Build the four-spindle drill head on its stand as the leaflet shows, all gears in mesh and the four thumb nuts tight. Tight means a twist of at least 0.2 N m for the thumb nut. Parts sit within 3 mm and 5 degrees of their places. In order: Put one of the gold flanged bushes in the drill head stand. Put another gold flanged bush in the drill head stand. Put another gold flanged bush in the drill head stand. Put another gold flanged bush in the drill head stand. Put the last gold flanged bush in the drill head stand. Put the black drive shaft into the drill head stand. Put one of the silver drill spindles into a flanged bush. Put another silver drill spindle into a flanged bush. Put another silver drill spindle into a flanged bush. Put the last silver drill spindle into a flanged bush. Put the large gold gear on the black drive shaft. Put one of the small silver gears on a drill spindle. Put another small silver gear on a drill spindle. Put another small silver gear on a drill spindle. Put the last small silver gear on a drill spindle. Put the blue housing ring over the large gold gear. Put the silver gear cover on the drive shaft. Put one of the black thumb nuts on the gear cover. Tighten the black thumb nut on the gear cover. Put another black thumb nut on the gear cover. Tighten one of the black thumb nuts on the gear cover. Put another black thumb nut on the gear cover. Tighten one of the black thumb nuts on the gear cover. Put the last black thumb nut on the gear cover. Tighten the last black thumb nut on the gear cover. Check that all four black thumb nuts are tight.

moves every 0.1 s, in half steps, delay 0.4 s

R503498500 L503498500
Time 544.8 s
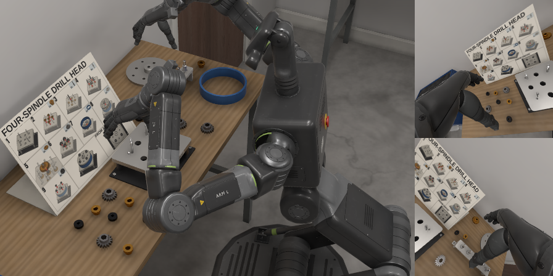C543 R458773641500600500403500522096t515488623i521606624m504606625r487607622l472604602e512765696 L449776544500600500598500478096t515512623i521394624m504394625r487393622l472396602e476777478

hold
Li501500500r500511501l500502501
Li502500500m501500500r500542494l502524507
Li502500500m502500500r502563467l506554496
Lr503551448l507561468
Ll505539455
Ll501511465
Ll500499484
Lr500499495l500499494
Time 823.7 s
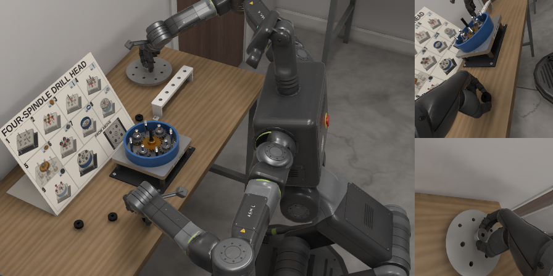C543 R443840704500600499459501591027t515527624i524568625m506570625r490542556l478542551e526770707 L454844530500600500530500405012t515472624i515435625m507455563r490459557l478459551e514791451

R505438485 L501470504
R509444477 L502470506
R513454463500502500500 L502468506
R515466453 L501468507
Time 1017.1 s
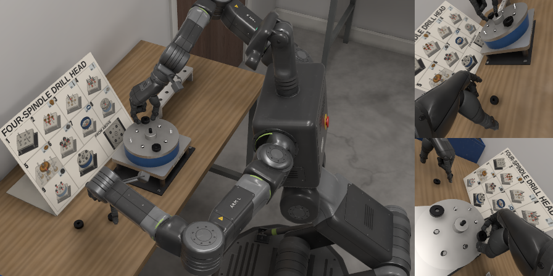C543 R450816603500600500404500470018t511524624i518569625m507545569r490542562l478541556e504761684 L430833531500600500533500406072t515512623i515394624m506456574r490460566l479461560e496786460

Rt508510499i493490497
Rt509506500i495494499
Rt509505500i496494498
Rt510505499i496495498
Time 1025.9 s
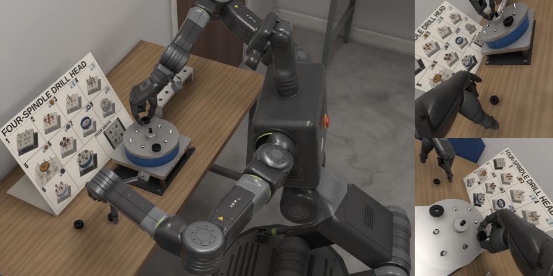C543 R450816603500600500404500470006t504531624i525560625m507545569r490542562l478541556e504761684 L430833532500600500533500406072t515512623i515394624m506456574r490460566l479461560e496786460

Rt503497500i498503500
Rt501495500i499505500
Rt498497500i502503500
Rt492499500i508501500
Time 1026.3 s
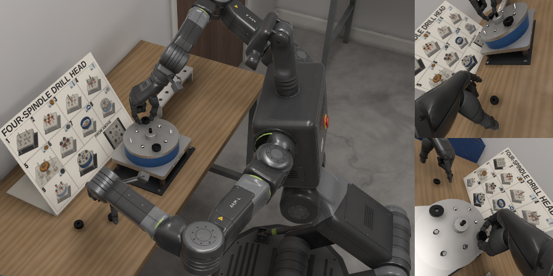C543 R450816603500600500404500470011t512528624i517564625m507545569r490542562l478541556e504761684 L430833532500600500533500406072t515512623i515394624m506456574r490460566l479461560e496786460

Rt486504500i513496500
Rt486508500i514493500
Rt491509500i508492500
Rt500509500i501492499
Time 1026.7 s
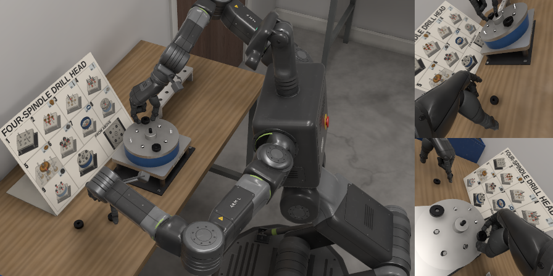C543 R450816603500600500404500470017t514524624i516568625m507545569r490542562l478541556e504761684 L430832531500600500533500406072t515512623i515394624m506456574r490460566l479461560e496786460

Rt507510499i495490498
Rt509510499i494490498
Rt509506499i495494498
Rt510505500
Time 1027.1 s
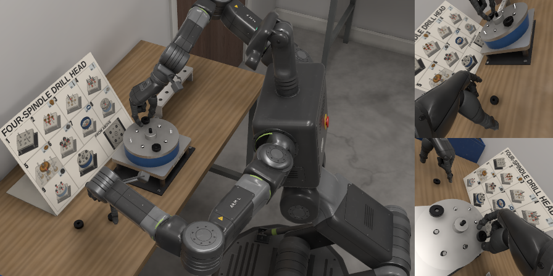C543 R450816603500600500404500471008t498530624i531562625m507545569r490542562l478541556e504761684 L430833532500600500533500406072t515512623i515394624m506456574r490460566l479461560e496786460

Rt510505499i495495497
Rt511506499i495495498
Rt511507498i494495497
Rt512507498i494494498
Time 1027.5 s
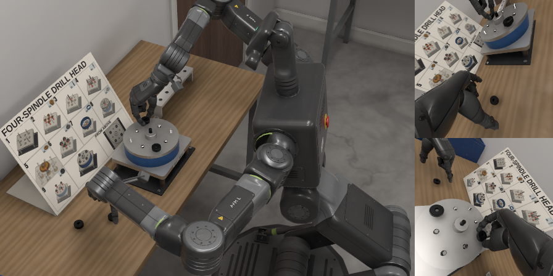C543 R450816603500600500404500471002t500534624i528558625m507545569r490542562l478541556e504761684 L430833532500600500533500406072t515512623i515394624m506456574r490460566l479461560e496786460

Rt511508497i494493497
Rt510509497i495492497
Rt508510497
Rt503499500i498502500
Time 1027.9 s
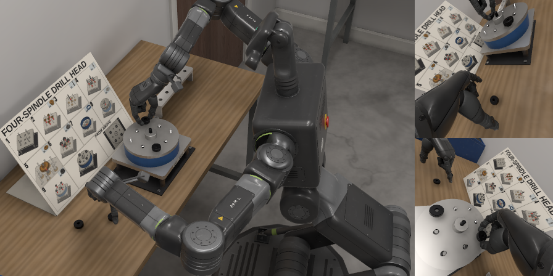C543 R450816603500600500404500470008t505530624i524561625m507545569r490542562l478541556e504761684 L430833532500600500533500406072t515512623i515394624m506456574r490460566l479461560e496786460

Rt501496500i499505500
Rt500495500i501505500
Rt495498500i506502500
Rt488502500i511498500
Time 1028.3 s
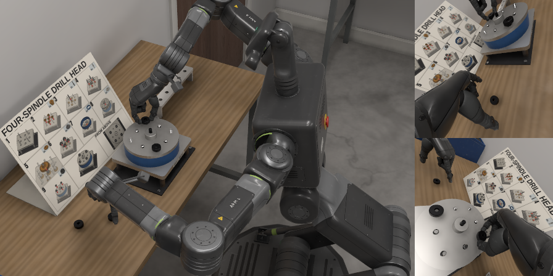C543 R450816603500600500404500470011t513528624i516564625m507545569r490542562l478541556e504761684 L430833532500600500533500406072t515512623i515394624m506456574r490460566l479461560e496786460

Rt485507500i514494500
Rt489508500i511492500
Rt497509499i504492499
Rt504510499i497490498
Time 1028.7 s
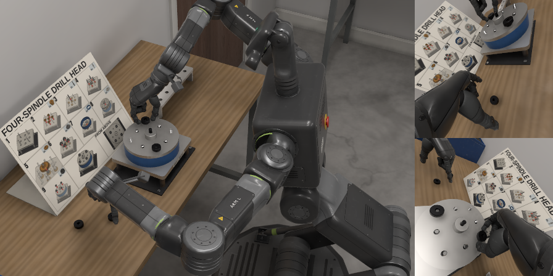C543 R450816603500600500404500470018t513524624i517569625m507545569r490542562l478541556e504761684 L430832531500600500533500406072t515512623i515394624m506456574r490460566l479461560e496786460

Rt508510499i494490497
Rt509506500i495493498
Rt509506500i495495499
Rt509505499i495495498
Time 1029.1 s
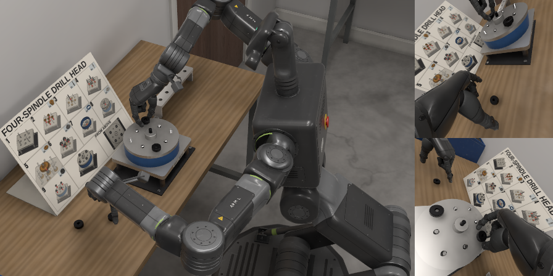C543 R450816603500600500404500471006t498532624i532561625m507545569r490542562l478541556e504761684 L430833532500600500533500406072t515512623i515394624m506456574r490460566l479461560e496786460

Rt510506499i495495498
R501500502t511506498i494495497
Rt512507498i494495497
Rt512508497i494494497
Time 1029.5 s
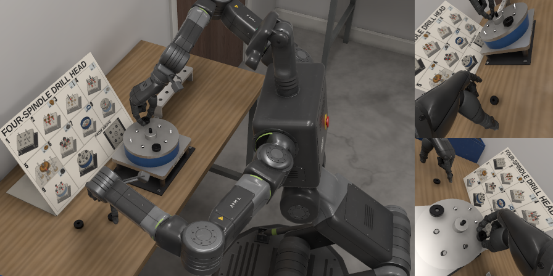C543 R450816603500600500404500471003t501533624i528558625m507545569r490542562l478541556e504761684 L430833532500600500533500406072t515512623i515394624m506456574r490460566l479461560e496786460

Ri495493498
Rt509510498i496492498
Rt504500500i497501500
Rt502497500i498504500
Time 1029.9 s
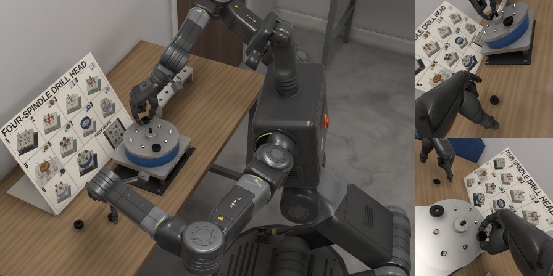C543 R450816603500600500404500470009t506529624i522562625m507545569r490542562l478541556e504761684 L430833531500600500533500406072t515512623i515394624m506456574r490460566l479461560e496786460

Rt501496500i500505500
Rt497497500i503503500
Rt490500500i509500500
Rt485505500i513495500
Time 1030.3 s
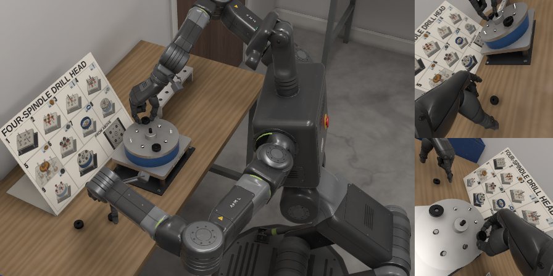C543 R450816603500600500404500470012t514528624i516564625m507545569r490542562l478541556e504761684 L430833532500600500533500406072t515512623i515394624m506456574r490460566l479461560e496786460

Rt486508500i513493500
Rt493509499i507492499
Rt502509499i500491498
Rt508510499i495490498
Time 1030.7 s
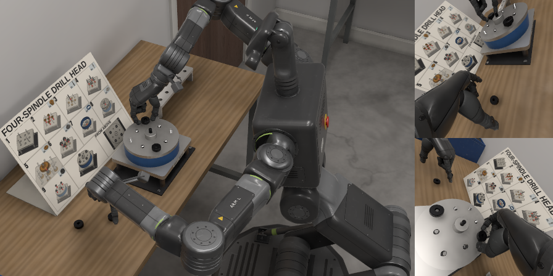C543 R450816603500600500404500471018t511524624i519568625m507545569r490542562l478541556e504761684 L430833532500600500533500406072t515512623i515394624m506456574r490460566l479461560e496786460

Rt509509499i494491498
Rt509506500i495495499
Rt509505500i495495498
Rt510505500i495495498
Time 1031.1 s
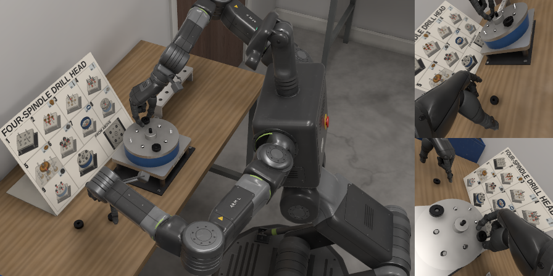C543 R450816603500600500404500471004t498533624i531559625m507545569r490542562l478541556e504761684 L430833532500600500533500406072t515512623i515394624m506456574r490460566l479461560e496786460

Rt511506498i494495497
Rt512507498i494495497
Rt512508497i494494497
Rt511509497i494493497
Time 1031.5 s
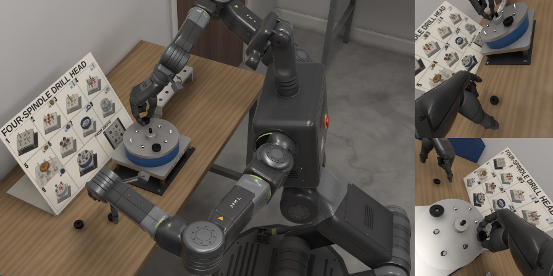C543 R450816603500600500404500470004t501533624i527558625m507545569r490542562l478541556e504761684 L430832532500600500533500406072t515512623i515394624m506456574r490460566l479461560e496786460

Rt510510497
hold
Rt502498500i498503500
Rt501495500i499505500
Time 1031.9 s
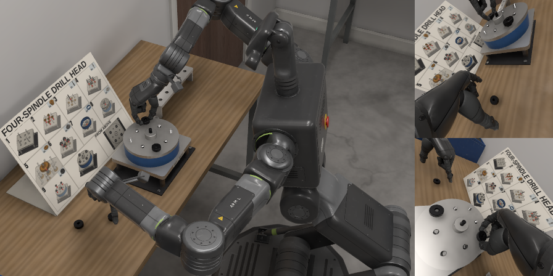C543 R450816603500600500404500470010t508529624i521562625m507545569r490542562l478541556e504761684 L430833532500600500533500406072t515512623i515394624m506456574r490460566l479461560e496786460

Rt499496500i501505500
Rt494499500i507502500
Rt487503500i512497500
Rt485507500i514493500
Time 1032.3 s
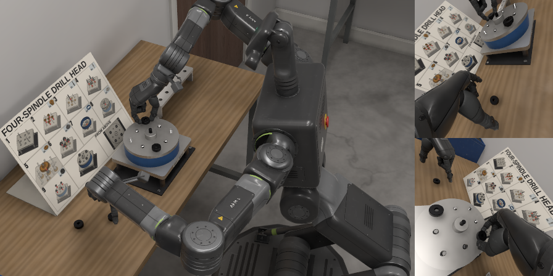C543 R450816603500600500404500471012t514528624i516565625m507545569r490542562l478541556e504761684 L430833532500600500533500406072t515512623i515394624m506456574r490460566l479461560e496786460

Rt490508500i510492500
Rt498509500i502492500
Rt506510499i496490498
Rt508510499i493489497
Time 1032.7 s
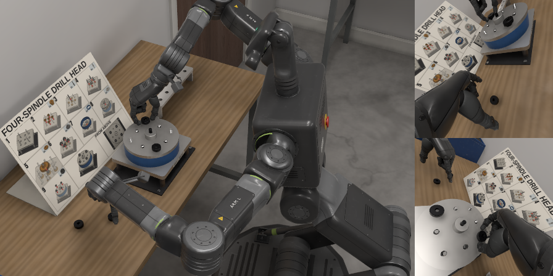C543 R450816603500600500404500470017t508525624i522568625m507545569r490542562l478541556e504761684 L430833531500600500533500406072t515512623i515394624m506456574r490460566l479461560e496786460

Rt509506500i495494498
Rt509505500
Rt510505499i496495498
Rt511506499i495495498
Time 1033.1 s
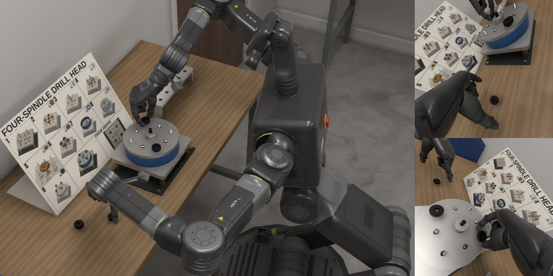C543 R450816603500600500404500471003t499534624i530558625m507545569r490542562l478541556e504761684 L430833532500600500533500406072t515512623i515394624m506456574r490460566l479461560e496786460

Rt511506498i494495497
Rt511507498i493495497
Rt511508497i494494497
Rt510509497i495492497
